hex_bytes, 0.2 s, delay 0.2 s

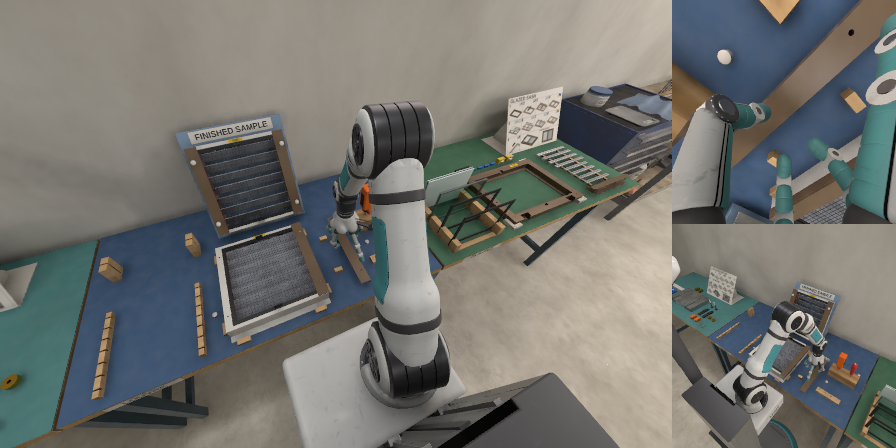R 32 768 571, 0 100 0, -97 0 -23, 54, tips 0 -35 146, 112 -36 129, 21 28 147, -21 28 147, -112 -37 129. Base. Camera 846, 0 77 64, 100 0 0

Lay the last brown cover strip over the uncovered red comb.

7FA7CE86C80480B776A7F800800800800800800800800800800800800800800800800800800
